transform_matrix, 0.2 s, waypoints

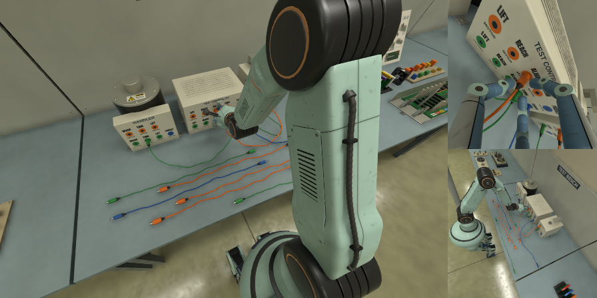R 569 -12 131, 84 -1 -55, 27 -87 42, 30, tips 0 -23 146, 20 11 146, -20 12 146. Base. Head -22 55. Camera 40 183 669, 53 -22 -82, -38 -93 0
matrix: 0.476 0.265 0.838 0.569 0.497 -0.868 -0.008 -0.012 0.726 0.420 -0.545 0.131; gripper: 0.030; thumb: 0.000 -0.023 0.146; index: 0.020 0.011 0.146; middle: -0.020 0.012 0.146
base: 0.000 0.000 0.000
head: -0.385 0.961

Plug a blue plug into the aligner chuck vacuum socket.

matrix: 0.486 0.281 0.828 0.541 0.502 -0.865 -0.001 -0.020 0.715 0.416 -0.561 0.147; gripper: 0.025; thumb: 0.000 -0.019 0.145; index: 0.015 0.008 0.144; middle: -0.015 0.009 0.144
